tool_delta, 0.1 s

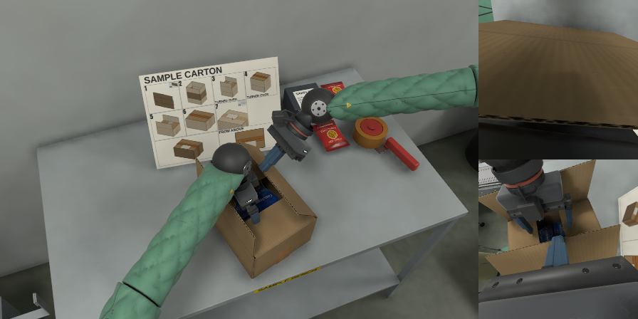R 81 895 657, -61 71 -37, -52 0 86, 0. L 32 968 593, 18 98 11, -43 -2 90, 110. Base. Camera 1110, 1 80 60, 100 -2 0

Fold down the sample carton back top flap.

R484500509500500500501 L500500501 B500500500
